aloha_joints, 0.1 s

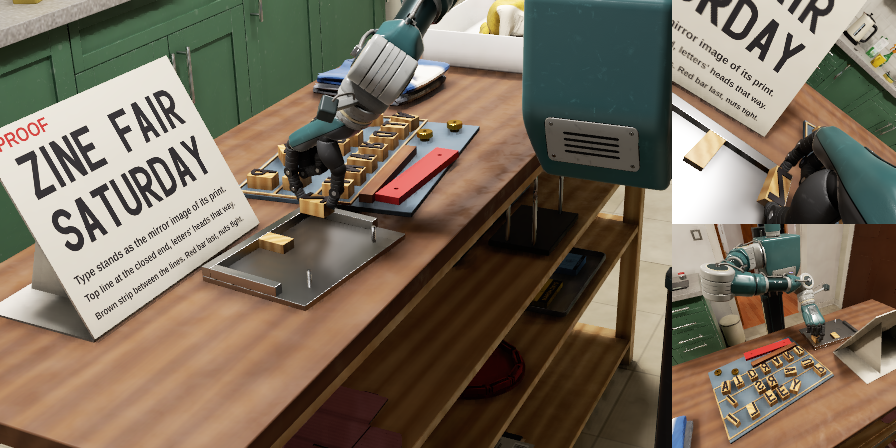R joints 92 30 -107 127 44 -86 109, 455 -8 49, 1 0 -100, 100 -10 1, 23, tips 15 21 124, 15 73 125, 7 45 62, -10 43 56, -22 42 51. Torso joints 681. Base. Camera -291 1236 664, 45 -79 -41, -88 -48 -5
[1.597, 0.531, -1.872, 2.210, 0.772, -1.509, 1.894, 0.24, 0.015, 0.021, 0.124, 0.015, 0.073, 0.125, 0.007, 0.045, 0.062, -0.010, 0.043, 0.056, -0.022, 0.042, 0.051, 0.681, 0.000, 0.000, 0.000]

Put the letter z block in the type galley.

[1.578, 0.525, -1.883, 2.201, 0.747, -1.504, 1.901, 0.08, 0.016, 0.035, 0.121, 0.017, 0.059, 0.123, 0.007, 0.045, 0.062, -0.010, 0.042, 0.056, -0.021, 0.041, 0.051, 0.681, 0.000, 0.000, 0.000]
